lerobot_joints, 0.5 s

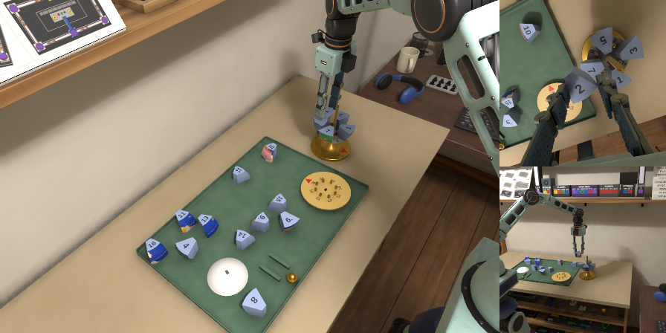R joints 23 47 -17 71 14 64 -32, 545 -325 206, 0 0 -100, -14 -99 0, 44. Torso joints 431. Base. Camera 198 425 791, 45 -53 -72, -78 -63 -3
{"j1.pos": 22.6, "j2.pos": 46.5, "j3.pos": -16.7, "j4.pos": 71.3, "j5.pos": 13.6, "j6.pos": 64.0, "j7.pos": -32.2, "grip.pos": 32, "t1.pos": 430.9, "forward.pos": 0.0, "left.pos": 0.0, "turn_left.pos": 0.0}

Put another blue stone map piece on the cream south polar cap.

{"j1.pos": 36.5, "j2.pos": 51.5, "j3.pos": -10.3, "j4.pos": 56.7, "j5.pos": 8.4, "j6.pos": 72.6, "j7.pos": -68.1, "grip.pos": 24, "t1.pos": 430.8, "forward.pos": 0.1, "left.pos": 0.0, "turn_left.pos": 0.0}
